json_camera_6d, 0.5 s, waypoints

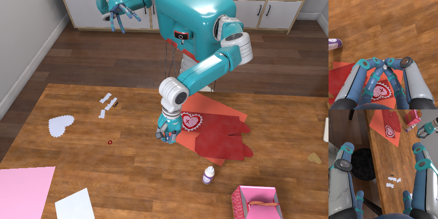R -182 -410 998, 49 87 10, -78 48 -39, 126, tips 0 -73 123, 72 0 123, 0 72 123, -72 0 123. L 16 107 755, -6 74 67, -94 18 -29, 4, tips 0 12 122, 7 0 121, 0 -6 120, -8 0 121. Camera 811, -3 -61 -79
{"right": {"position": [-0.182, -0.410, 0.998], "rotation": [0.389, -0.116, -0.914, -0.781, 0.484, -0.394], "gripper": 0.126, "thumb": [0.000, -0.073, 0.123], "index": [0.072, 0.000, 0.123], "middle": [0.000, 0.072, 0.123], "ring": [-0.072, 0.000, 0.123]}, "left": {"position": [0.016, 0.107, 0.755], "rotation": [0.337, 0.643, -0.688, -0.940, 0.184, -0.289], "gripper": 0.004, "thumb": [0.000, 0.012, 0.122], "index": [0.007, 0.000, 0.121], "middle": [0.000, -0.006, 0.120], "ring": [-0.008, 0.000, 0.121]}}

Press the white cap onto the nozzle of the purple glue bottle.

{"right": {"position": [-0.182, -0.410, 0.998], "rotation": [0.390, -0.116, -0.914, -0.781, 0.483, -0.395], "gripper": 0.126, "thumb": [0.000, -0.073, 0.123], "index": [0.072, 0.000, 0.123], "middle": [0.000, 0.072, 0.123], "ring": [-0.072, 0.000, 0.123]}, "left": {"position": [0.115, 0.134, 0.693], "rotation": [0.485, 0.584, -0.650, -0.874, 0.306, -0.378], "gripper": 0.000, "thumb": [0.000, 0.005, 0.118], "index": [-0.003, 0.002, 0.115], "middle": [-0.001, 0.002, 0.115], "ring": [0.003, 0.002, 0.114]}}
